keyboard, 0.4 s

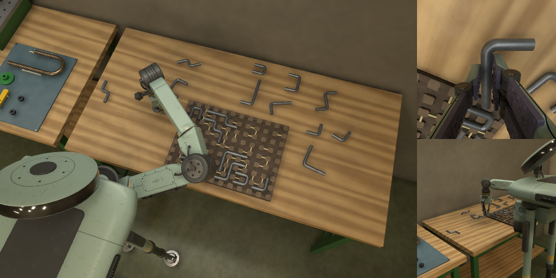R -230 1261 675, 0 100 0, -16 -1 99, 13. Base. Camera 1332, -3 92 39, 100 3 0

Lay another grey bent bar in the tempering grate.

> d57 r1 s60 e14 x13
